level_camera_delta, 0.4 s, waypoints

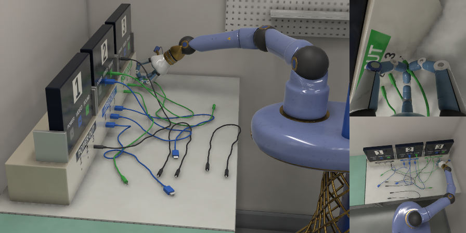R -141 805 2091, -79 61 8, 60 80 -6, 8, tips 0 -11 131, 12 5 132, -12 5 132. Base. Camera 1645, 0 42 91, 100 -1 0

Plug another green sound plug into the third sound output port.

R498500501500500505492t500501500i482496486m519497486 B500500500
